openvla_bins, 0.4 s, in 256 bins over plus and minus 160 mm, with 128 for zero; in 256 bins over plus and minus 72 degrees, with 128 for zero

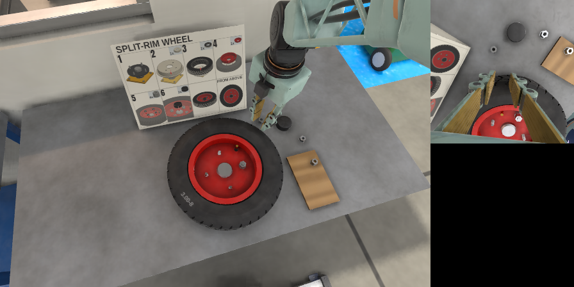R 150 -79 751, -2 44 90, 62 71 -33, 36. Base. Camera 1575, 1 -42 -91

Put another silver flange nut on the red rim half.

141 110 159 129 104 77 52 128 128 128
